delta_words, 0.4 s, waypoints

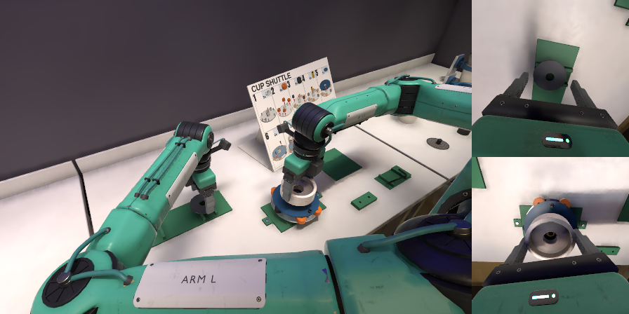R 173 517 496, 0 100 0, 73 0 68, 93. L -95 560 495, 1 100 0, 51 -1 -86, 90. Base. Camera 1471, 0 64 77, 100 0 0

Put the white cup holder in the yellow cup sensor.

R down 9 tipaway 0 close 10 L right 0 B500500500
